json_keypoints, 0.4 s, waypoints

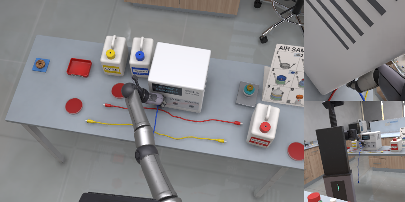R 626 -237 926, 5 -13 -99, -33 -94 10, 9, tips 8 26 105, 13 49 106, 3 48 106, -11 42 101. Base. Camera -104 -121 2538, 42 -5 -91, -23 -97 -6
{"arm": {"points": [619.9, -221.6, 1044.3, 631.3, -223.4, 924.0, 621.5, -250.9, 927.1], "thumb": [8.2, 26.2, 104.8], "index": [13.4, 48.6, 106.0], "middle": [2.7, 48.0, 106.2], "ring": [-10.7, 42.3, 101.2]}, "base": [0.0, 0.0, 0.000]}

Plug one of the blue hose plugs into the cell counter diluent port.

{"arm": {"points": [621.1, -221.7, 1044.3, 631.3, -228.1, 924.5, 624.6, -246.8, 926.6], "thumb": [12.6, 53.2, 93.8], "index": [16.4, 32.4, 99.4], "middle": [3.9, 38.5, 101.8], "ring": [-9.6, 41.2, 101.2]}}
